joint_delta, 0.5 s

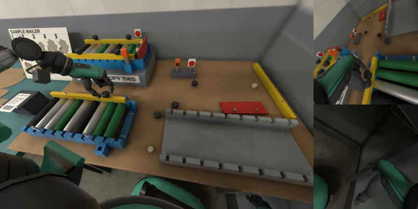R joints -50 12 11 125 19 -30 -3, 224 -289 603, 0 0 -100, 100 0 0, 96, tips 15 -12 123, 21 106 124, 4 106 125, -13 107 122, -28 104 102. L joints 101 118 -87 132 108 -60 -26, 347 371 945, 0 0 -100, -81 59 0, 19, tips 14 -24 124, 15 -72 125, 6 -45 69, -10 -41 62, -21 -41 56. Torso joints 206. Base. Head 24 42. Camera 149 34 1248, 56 30 -77, 40 -91 -7

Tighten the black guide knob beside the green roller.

Rt500500500i500500500m500500500r500500500 L500500500500500500500494t501497500i499505500m500501505r500500503l500502504 B500500500 E499500
